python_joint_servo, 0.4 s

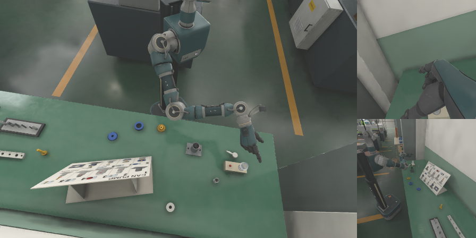R joints 57 13 -56 84 -12 -77 124, 747 8 1001, 76 35 -55, 53 -82 20, 72, tips 15 -12 123, 16 105 124, 6 43 74, -10 40 66, -21 39 60. Torso joints 660. Base. Camera 711 -511 1753, -36 31 -88, 53 84 8
arm.servo_j([0.994, 0.225, -0.979, 1.472, -0.207, -1.336, 2.168])
arm.gripper.move(0.072)
arm.move_thumb(0.015, -0.012, 0.123)
arm.move_index(0.016, 0.105, 0.124)
arm.move_middle(0.006, 0.043, 0.074)
arm.move_ring(-0.010, 0.040, 0.066)
arm.move_little(-0.021, 0.039, 0.060)
torso.move(0.660)
base.move(0.000, 0.000, 0.000)

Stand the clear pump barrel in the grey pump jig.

arm.servo_j([0.917, 0.243, -0.945, 1.474, -0.129, -1.536, 2.264])
arm.move_index(0.016, 0.106, 0.124)
